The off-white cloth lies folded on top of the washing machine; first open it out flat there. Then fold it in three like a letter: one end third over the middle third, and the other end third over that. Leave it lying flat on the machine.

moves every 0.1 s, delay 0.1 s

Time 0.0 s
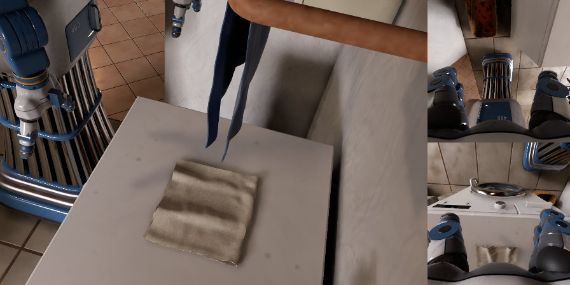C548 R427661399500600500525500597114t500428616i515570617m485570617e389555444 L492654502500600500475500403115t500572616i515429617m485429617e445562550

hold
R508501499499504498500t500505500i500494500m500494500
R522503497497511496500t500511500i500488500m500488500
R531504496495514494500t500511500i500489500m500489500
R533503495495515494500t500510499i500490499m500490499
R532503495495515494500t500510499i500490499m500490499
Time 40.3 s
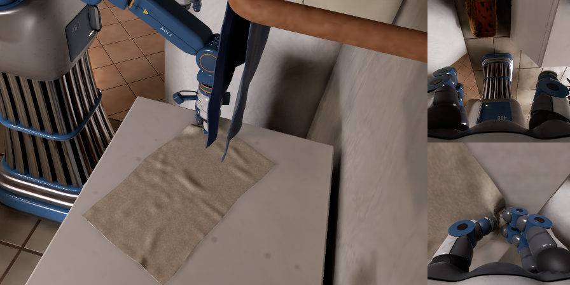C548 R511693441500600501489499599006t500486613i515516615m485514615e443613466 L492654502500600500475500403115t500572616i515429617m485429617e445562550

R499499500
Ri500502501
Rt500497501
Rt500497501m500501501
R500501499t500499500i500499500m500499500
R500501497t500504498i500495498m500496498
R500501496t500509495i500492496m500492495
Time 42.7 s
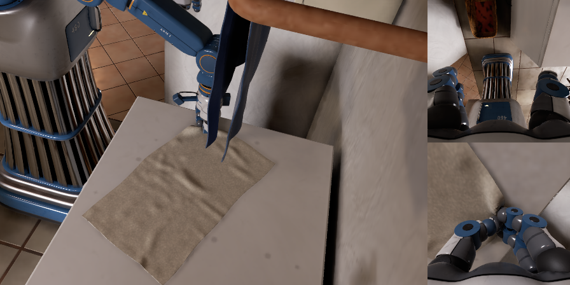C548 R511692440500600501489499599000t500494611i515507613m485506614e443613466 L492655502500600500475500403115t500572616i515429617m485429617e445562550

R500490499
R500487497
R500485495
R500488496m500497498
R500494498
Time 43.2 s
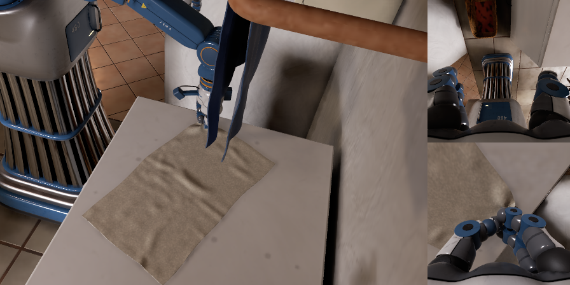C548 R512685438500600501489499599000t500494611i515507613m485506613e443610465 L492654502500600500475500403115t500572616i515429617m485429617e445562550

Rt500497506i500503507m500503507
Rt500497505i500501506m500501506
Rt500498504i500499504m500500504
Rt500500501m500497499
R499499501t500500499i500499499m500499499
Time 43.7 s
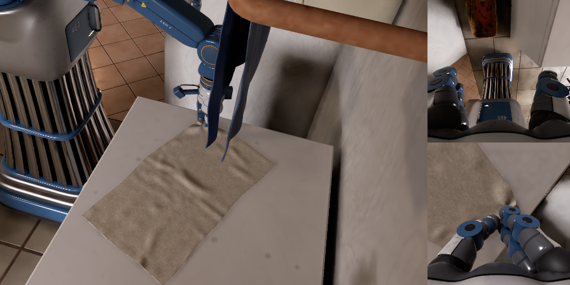C548 R512685438500600501489499599000t500491616i516509620m485508620e443610465 L492654502500600500475500403115t500572616i515429617m485429617e445562550

R498499504t500493501i500506501m500507502
R498499506t500480502i500520501m500521502
R497498507499500500500t500475502i500527500m500529499
R497498507t500476500i500526497
R497498508t500483498m500517498
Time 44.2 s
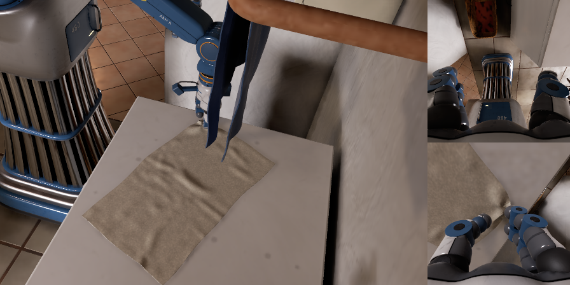C548 R511685441500600500489500599039t500468617i516528619m485530619e442604466 L492654502500600500475500403115t500572616i515429617m485429617e445562550

R497499507i500512497m500510498
R497499504t500495499
Rt500498500
hold
hold
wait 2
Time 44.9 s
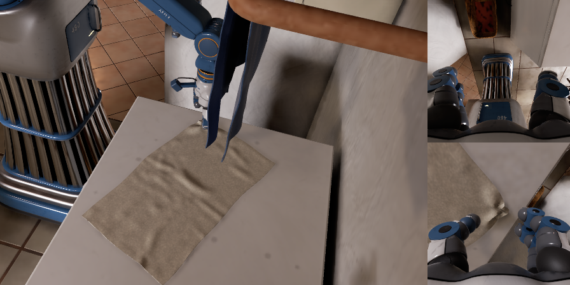C548 R510685443500600501489499599054t500461616i516537617m485537617e442601466 L492655502500600500475500403115t500572616i515429617m485429617e445562550

R500500500499522500500t500503500i500498500m500497500
R500500500499543500500t500505500i500495500m500495500
R500499501500550500500t500505500m500495500
R500499501500551500500t500505500i500495500m500496500e503500509
R499499500500551500500t500502500i500499500
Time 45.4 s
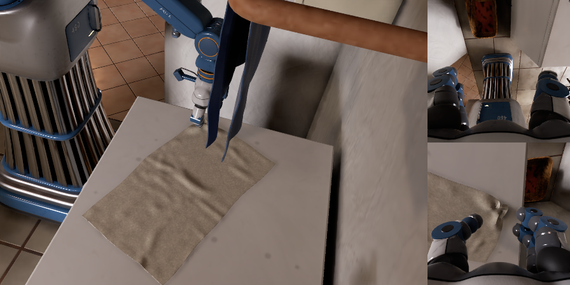C548 R510685443500600500565500576044t500466616i516533617m485533617e444601469 L492655502500600500475500403115t500572616i515429617m485429617e445562550

R500499500500551500500t500506498i500496499m500495499
R500500500500551500500t500502500i500499500m500499500
R500500500500551500500t500501500
R499499500500551500500t500498501
R499499500500551500500
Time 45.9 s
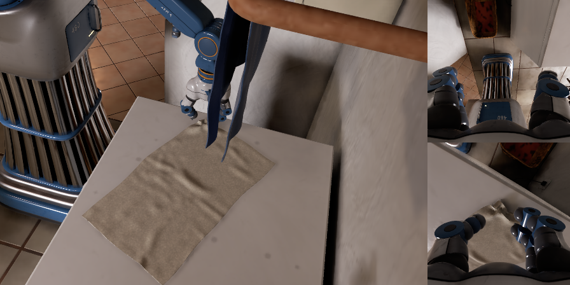C548 R510685443500600500600500498040t500468616i516531617m485531617e445601472 L492654502500600500475500403115t500572616i515429617m485429617e445562550

R500500500500551500500t500499500
R500500500499551500500
R499499500499551500500
R499499500500551500500
R500500501500550499500e503501508
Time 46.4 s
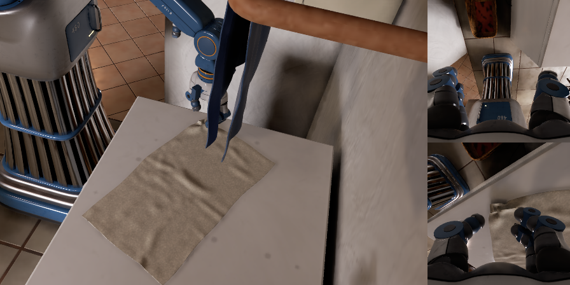C548 R510685443500600500545500411041t500467616i516531617m485531617e446602475 L492654502500600500475500403115t500572616i515429617m485429617e445562550

R500502501500547500500
R499508502501529500500
R497516503502510500500
R498517502
R499513501
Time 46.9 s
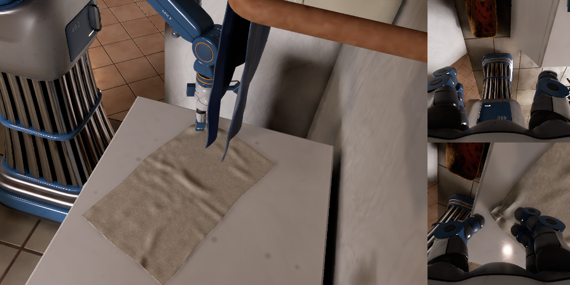C548 R509690444500600502510502401041t500467616i516531617m485531617e447606476 L492655502500600500475500403115t500572616i515429617m485429617e445562550

R500507501
hold
R499501500
hold
Rt500502500i500498500m500498500
R500501499i500499500m500499500
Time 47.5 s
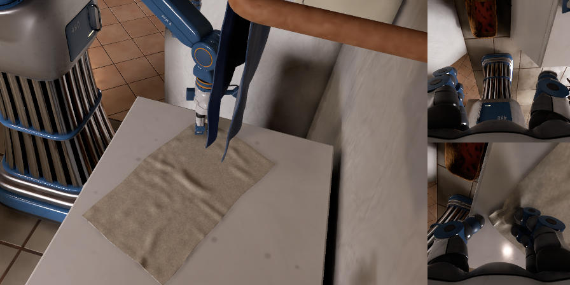C548 R509692444500600502511502401040t500468616i516531617m485530617e447607476 L492654502500600500475500403115t500572616i515429617m485429617e445562550

R500501498t500505498i500496499m500496499
R500500498t500504500i500496500m500497500
R500500498t500502500i500499500m500499500
R500500497t500504499i500497499m500497499
Rt500503501i500497501m500497501
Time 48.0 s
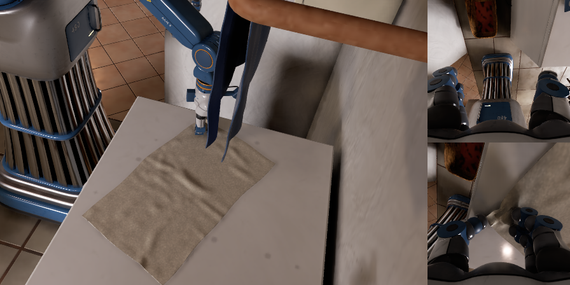C548 R510692442500600502511502401031t500473615i515527616m485527616e446609475 L492654502500600500475500403115t500572616i515429617m485429617e445562550

R499501497t500503501
R500501497t500503501i500497501m500497501
R500501497501500500500t500504500i500496500m500496500
Rt500504500i500496500m500496500
Rt500502499i500499500m500499500
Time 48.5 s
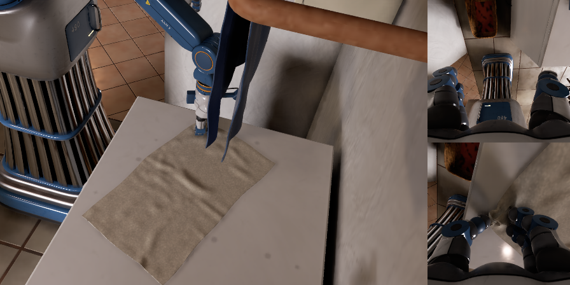C548 R510692441500600503511503401022t500477616i515522617m484521617e446610474 L492654502500600500475500403115t500572616i515429617m485429617e445562550

R499501500t500506497i500496498m500496498
Rt500511495i500493497m500493497
Rt500511494i500492496m500492496
Rt500508496
Ri500496499m500496499
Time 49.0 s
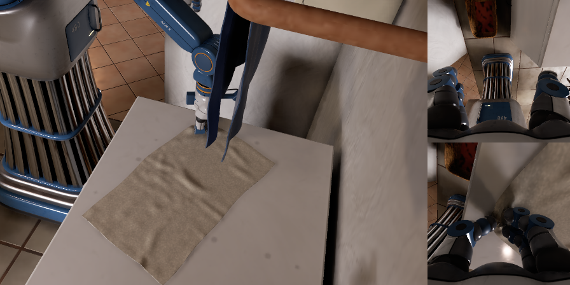C548 R510693441500600503511503401004t500488611i515515613m485514613e446610474 L492655502500600500475500403115t500572616i515429617m485429617e445562550

Rt500500501i500499500m500499500
Ri500500501m500500501
Rt500500501i500499500m500499500
R500500498t500502500i500498500m500498500
R500500497t500503499i500497499m500497499
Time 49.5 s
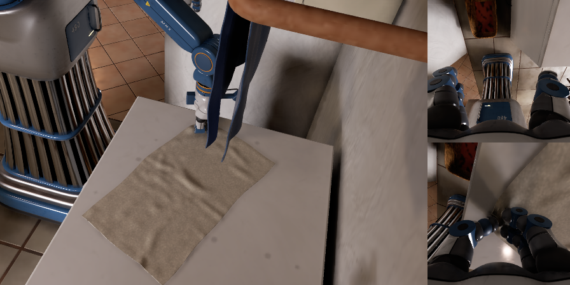C548 R510693441500600503511503401002t500489611i515513614m485513614e446611473 L492654502500600500475500403115t500572616i515429617m485429617e445562550

R500500497
Rt500503499i500497499m500497499
hold
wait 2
R500499499t500501500i500499500m500499500
hold
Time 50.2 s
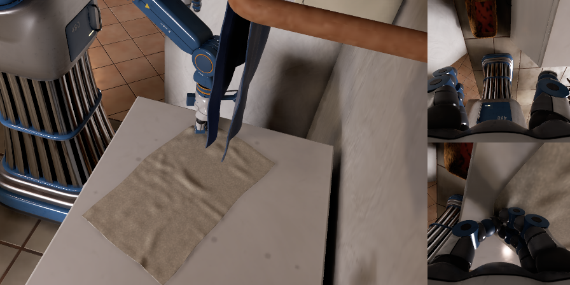C548 R510693440500600503511503401000t500492610i515510613m485509613e446612472 L492654502500600500475500403115t500572616i515429617m485429617e445562550

Ri500499500m500499500
Rt500501500m500498500
Ri500499500
Ri500498500
R499500500t500502499m500498499
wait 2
Ri500498499
Rm500498499
R500498500
R500496500
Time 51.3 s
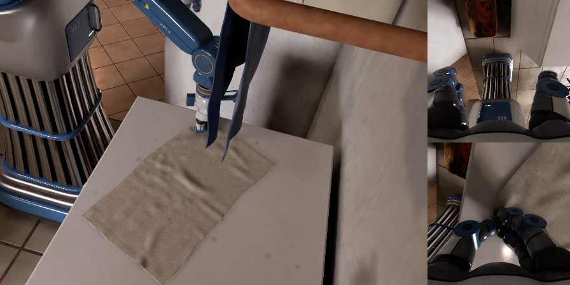C548 R510693440500600503511503401000t500494610i515507613m484507613e446612472 L492654502500600500475500403115t500572616i515429617m485429617e445562550

R500493498t500502499
R500490497
R500488495
R500486493
R500489494t500494505i500505505m500505505
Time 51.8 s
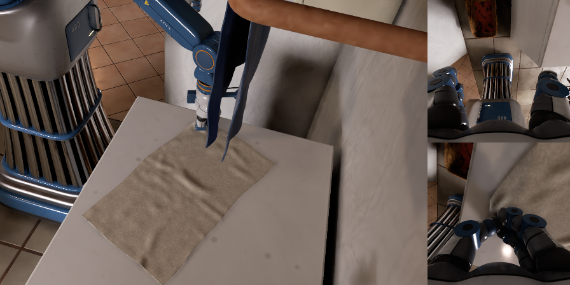C548 R510688438500600503511503401000t500494610i515507613m484507613e445610471 L492654502500600500475500403115t500572616i515429617m485429617e445562550

R500494498t500496506i500502507m500501507
Rt500497505i500500506
Rt500501502i500496502m500496501
Rt500504500
Rt500504500i500498499m500498499
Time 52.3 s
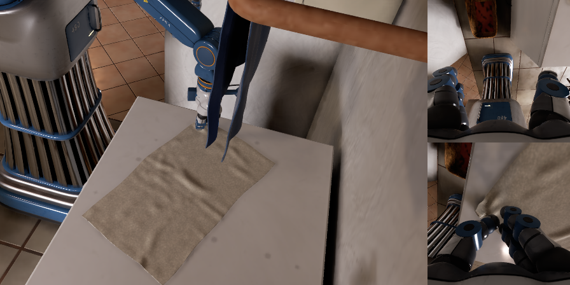C548 R510686437500600503511503401000t500491616i516509620m484508619e445609471 L492654502500600500475500403115t500572616i515429617m485429617e445562550

R499500502t500494500i500505498m500505499
R499499506t500487500i500513498m500514498
R499499509t500480500i500519498m500515498
R499499510499500500500t500477501i500521500m500522500
R498499510t500478500i500523500m500519500
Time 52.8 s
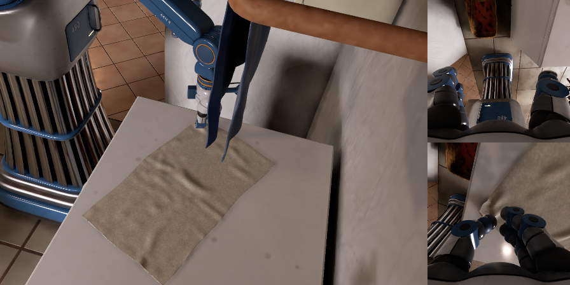C548 R510686439500600503511503401015t500480616i516518617m484517617e446606474 L492654502500600500475500403115t500572616i515429617m485429617e445562550

R498498510m500518501
R498499507m500512500
hold
hold
hold
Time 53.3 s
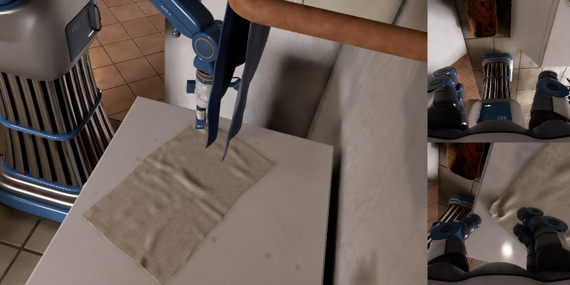C548 R509686443500600502511502401053t500461616i516537618m484537618e446602476 L492655502500600500475500403115t500572616i515429617m485429617e445562550

hold
hold
R502507500t500501500i500499500m500499500
R504515500499500500500
R502516500
R501512500t500503500i500497500m500497500
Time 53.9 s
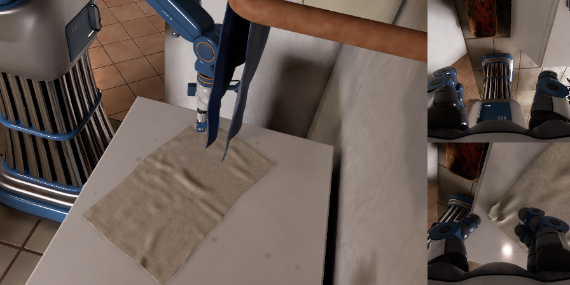C548 R510690443500600501511501401053t500461616i516537618m484537618e446608476 L492655502500600500475500403115t500572616i515429617m485429617e445562550

R500506499t500504499i500497499m500497499
R500502497t500502500i500497500m500498500
R500501497t500502500
R500501497t500505499i500496499m500496499
R500501497t500505500i500496500m500496500
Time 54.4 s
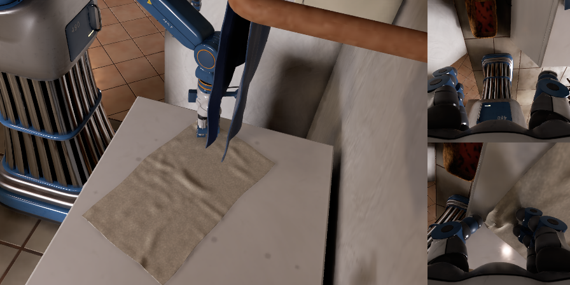C548 R511692442500600501511501401045t500465616i515532617m484533617e446611474 L492654502500600500475500403115t500572616i515429617m485429617e445562550

R500500497t500502500i500499500m500499500
R500500497t500506498i500495499m500495499
R499500497t500511496i500491498m500492498
R499500497t500511495i500491497m500491497
R500500498t500509497i500492498m500492498
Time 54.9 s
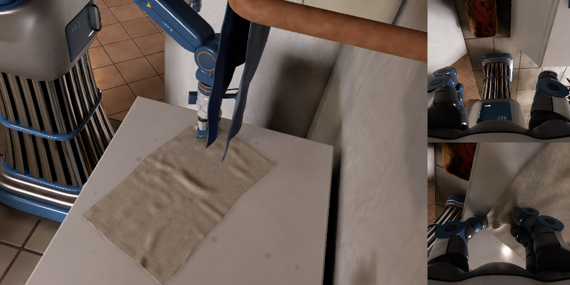C548 R511692440500600501511501401030t500474614i515526616m484527616e446613473 L492655502500600500475500403115t500572616i515429617m485429617e445562550

R500500499t500506499i500494499m500494499
Ri500496499
Rt500495504i500503503m500502503
Rt500496503i500502502m500502502
Rt500494504i500504503m500503503
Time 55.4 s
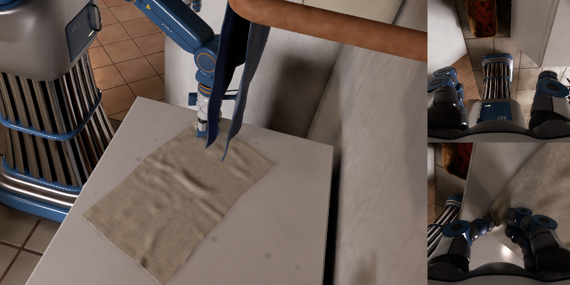C548 R511693440500600501511501401020t500479613i515521615m484522616e446613472 L492654502500600500475500403115t500572616i515429617m485429617e445562550

Rt500500501i500500501m501500500
Rt500505498i500497499m500497499
Rt500505498
Rt500502499i500498499m500498499
Rt500499501i500500501m500500501
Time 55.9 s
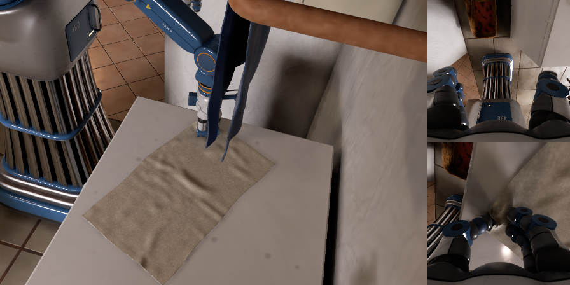C548 R511693440500600501511501401019t500479615i515520616m485521616e446613472 L492654502500600500475500403115t500572616i515429617m485429617e445562550

Ri500501501m500501501
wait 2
R500501499499500500500t500501500
R500501498498500500500i500499500m500499500
R500501498498500500500t500505498i500496499m500496499
R500502497t500509496i500493497m500492497
R500502497t500509496i500493497
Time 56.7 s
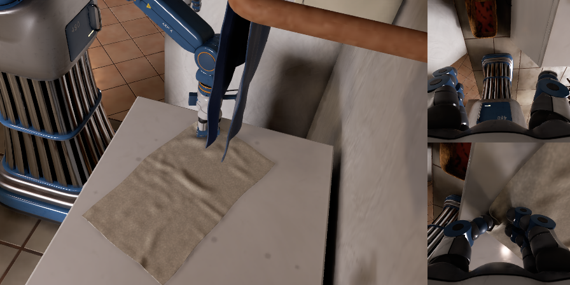C548 R511693439500600499511499401015t500481614i515519616m485519616e446614473 L492654502500600500475500403115t500572616i515429617m485429617e445562550

R499501497i500494497m500494497
R500499497t500504498m500496498
R500499498t500503499i500497499m500497499
hold
Ri500498500
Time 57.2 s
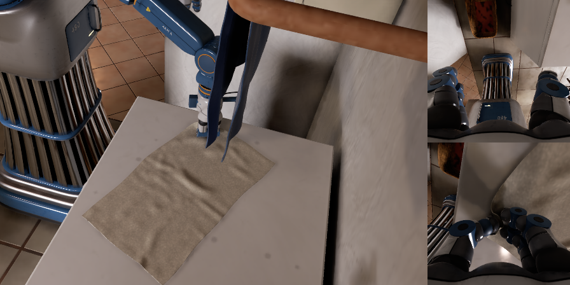C548 R511693438500600499511499401000t500489610i515512613m485512613e445615472 L492654502500600500475500403115t500572616i515429617m485429617e445562550

Rt500501500m500498500
R500499499t500501500i500498500
hold
Rt500502500m500498500
Ri500498500
hold
Rt500502499m500498499
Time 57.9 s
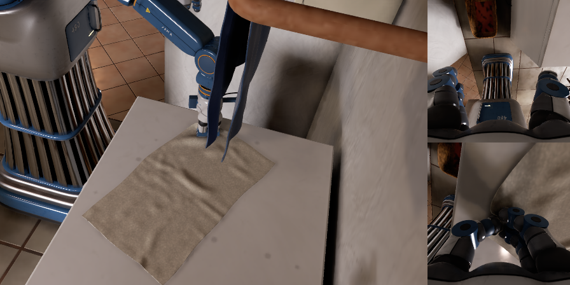C548 R511693437500600499511499401000t500492611i516509613m484509613e445616471 L492654502500600500475500403115t500572616i515429617m485429617e445562550

Ri500498499
hold
Rt500502499m500498499
hold
hold
Rt500502499
Rm501498499
Ri499498499
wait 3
Rm501497499
hold
Rt500503499
Ri500497499
R499499500
R499496499t500503498m501497498
R500493499
R500491498t500504498m501496498
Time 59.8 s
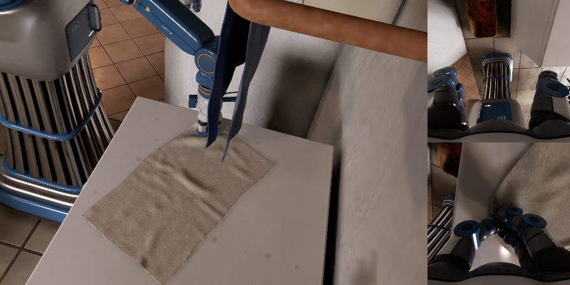C548 R511691437500600499511499401000t500493611i516508614m484509614e445615471 L492654502500600500475500403115t500572616i515429617m485429617e445562550

R500488496
R500485494
R500488495i499497498
R500494498
hold
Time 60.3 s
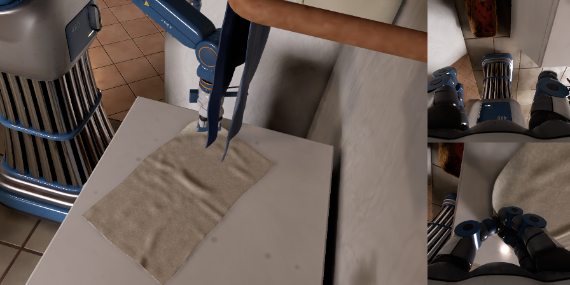C548 R511686435500600499511499401000t500493612i516508614m483508614e445613470 L492654502500600500475500403115t500572616i515429617m485429617e445562550

hold
hold
hold
hold
hold
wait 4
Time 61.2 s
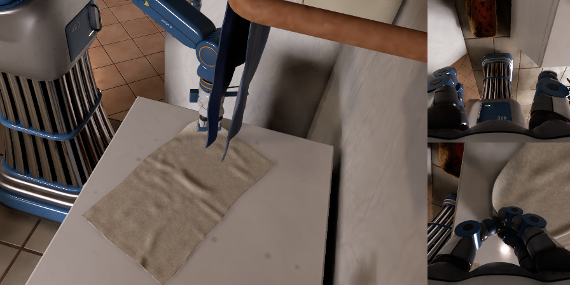C548 R512686435500600499511499401000t500493612i516508614m483508614e445613470 L492654502500600500475500403115t500572616i515429617m485429617e445562550

hold
hold
hold
hold
hold
hold
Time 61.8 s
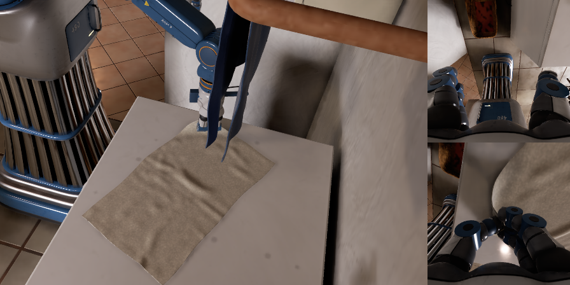C548 R512686435500600499511499401000t500493612i516508614m483508614e445613470 L492654502500600500475500403115t500572616i515429617m485429617e445562550

hold
hold
hold
hold
hold
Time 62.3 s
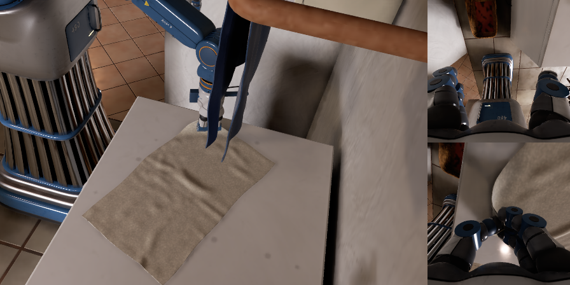C548 R512686435500600499511499401000t500493612i516507614m483508614e445613470 L492654502500600500475500403115t500572616i515429617m485429617e445562550

hold
hold
hold
hold
hold
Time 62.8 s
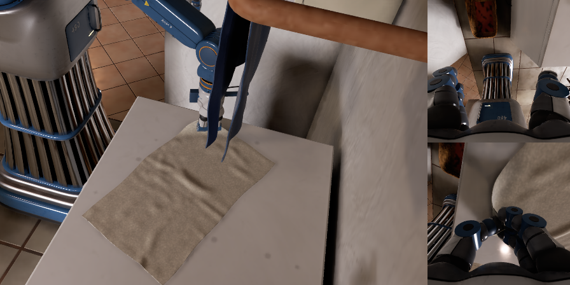C548 R512686435500600499511499401000t500493612i516507614m483508614e445613470 L492654502500600500475500403115t500572616i515429617m485429617e445562550

hold
hold
hold
hold
R501492483499505495500
R501485466497511491500
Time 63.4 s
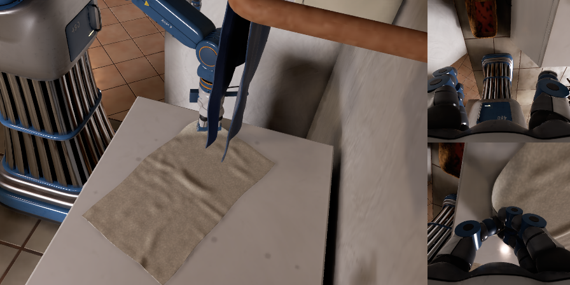C548 R512684430505600497505497400000t500493612i516507614m483508614e444611469 L493655502500600500475500403115t500572616i515429617m485429617e445562550

R499486460497514490500
R497491461497514491500
R494496464497515493500
R492502468499516494500
R490505470499517494500
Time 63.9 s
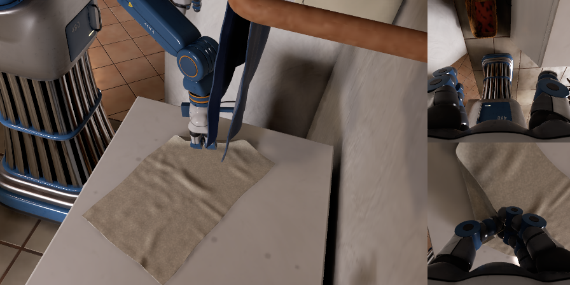C548 R510681412516598491479494402000t500493612i517507614m483508614e440607461 L492655502500600500475500403115t500572616i515429617m485429617e445562550

R488506472499517495500
R486505478501517497500
R485504483502517499500
R485502487503516501500
R484502490504516502500
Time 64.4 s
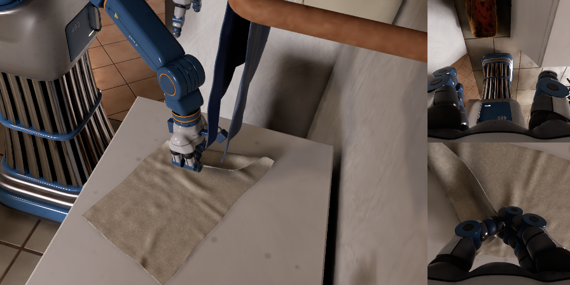C548 R501684399516598488446498416000t500494611i517507613m483508614e438608456 L492654502500600500475500403115t500572616i515429617m485429617e445562550

R483502492505517503500i499497499
R482501494505517503500
R482501494505517503500
R482500495505516503500m502496498
R481502497505516502500e500497501
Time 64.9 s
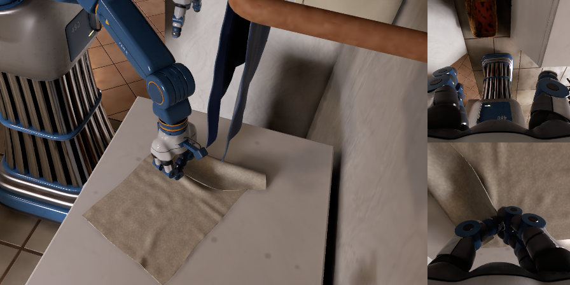C548 R492685396507600494422502438000t500494612i517507614m483508614e435609453 L492655502500600500475500403115t500572616i515429617m485429617e445562550

R481502498504517502500t500504497e501494502
R482502500503517503500i498497498
R482502501503517503500
R482502502503517502500
R481503502503517502500
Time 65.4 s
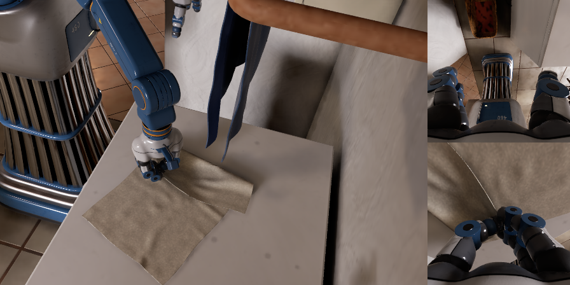C548 R482687396502600498407501464000t500494611i517507614m483507614e436605454 L492654502500600500475500403115t500572616i515429617m485429617e445562550

R481504504502515502500
R481504505501512501500t500504498
R480505507501511501500
R481505507500510501500
R488504504500506500500m502496498
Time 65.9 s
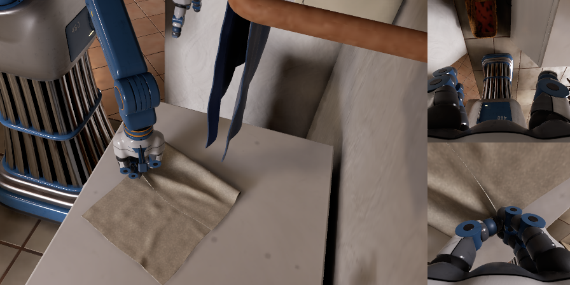C548 R472689399500600500401500488000t500494612i517507614m483508614e437598457 L492654502500600500475500403115t500572616i515429617m485429617e445562550

Rt500504497i499496498
Ri499496499
hold
hold
hold
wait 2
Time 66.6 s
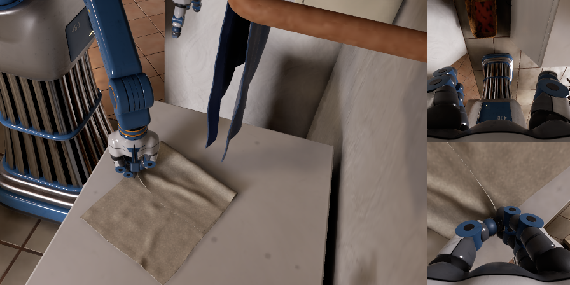C548 R471690399500600500401500489000t500494611i517505614m482507614e436597457 L492654502500600500475500403115t500572616i515429617m485429617e445562550

hold
hold
hold
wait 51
Rt500500499i499501500m503499499
Rt500487503i499513503m503511502
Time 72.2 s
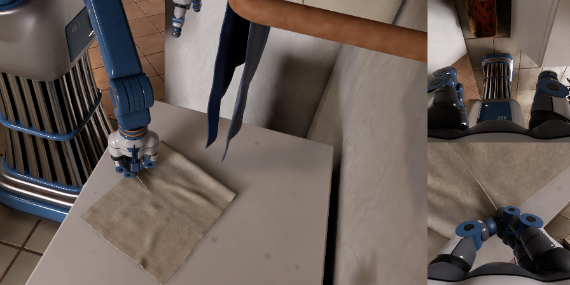C548 R471690399500600500401500489000t500494611i517506614m482507614e436597457 L492654502500600500475500403115t500572616i515429617m485429617e445562550

R500499500t500474505i499525504m503522503
Rt500472504i499527503m502525503
Rt500479502i499520501m500521502
Ri499513500m500513501
Ri500507500
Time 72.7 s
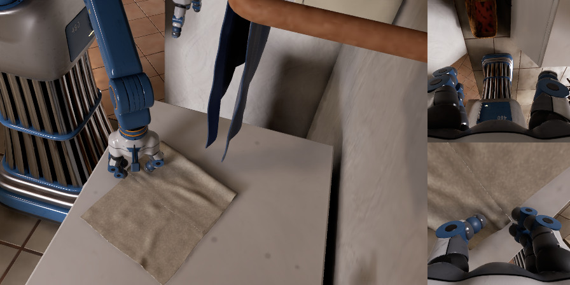C548 R471690399500600500401500489044t500466616i515532617m485532617e436597457 L492654502500600500475500403115t500572616i515429617m485429617e445562550

Ri500504500
hold
hold
R499499500
R499498500
R500496500
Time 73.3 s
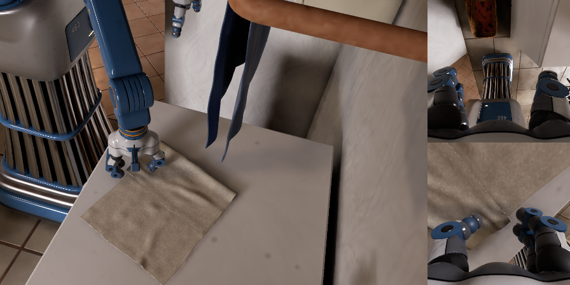C548 R471689399500600500401500489048t500464616i515534617m485534618e436597457 L492654502500600500475500403115t500572616i515429617m485429617e445562550

R500493501
R499488501500498500500
R499484500500495500500
R498485496500482500500
R495491492500464500500
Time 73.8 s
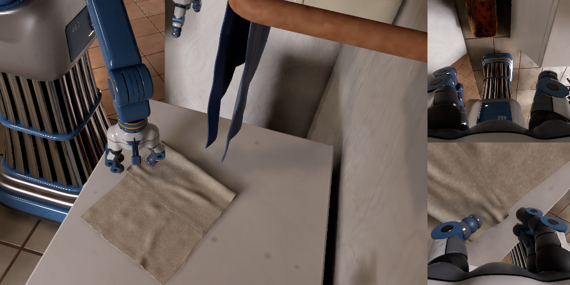C548 R471683398500600500405500468048t500464616i515535617m485534618e435592457 L492654502500600500475500403115t500572616i515429617m485429617e445562550

R492494488500454500500
R490495485500451500500
R489496483500450500500
R488497482500449500500
R487497480500450500500
